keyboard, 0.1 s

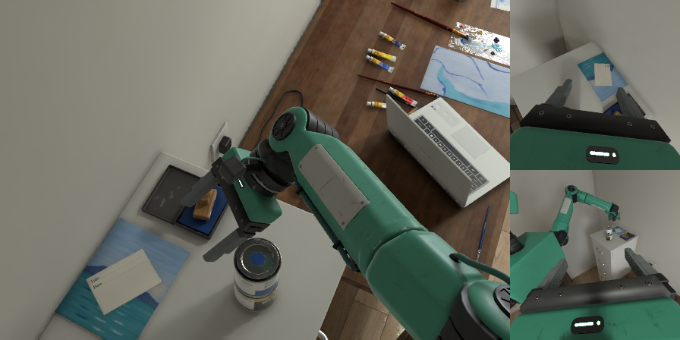R 737 504 696, -78 26 -57, -60 -3 80, 110. L -60 777 369, -67 69 -28, -39 -1 92, 85. Camera 981, 2 86 51, 100 -2 0

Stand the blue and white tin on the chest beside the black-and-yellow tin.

L> d23 r1 s1 e1 j1
